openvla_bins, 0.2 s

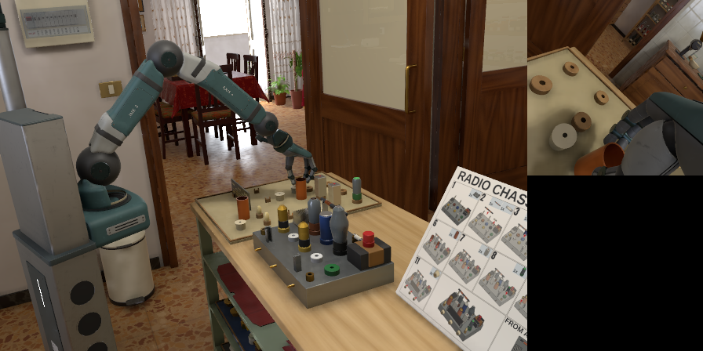R 121 13 1596, 8 95 32, 92 -19 35, 27, tips 15 22 124, 21 63 125, 4 67 125. Base. Camera 1422, -8 -94 -32

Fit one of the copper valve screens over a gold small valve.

127 118 125 128 128 128 33 128 128 128 128 128 129 128 128 128 128 128 128
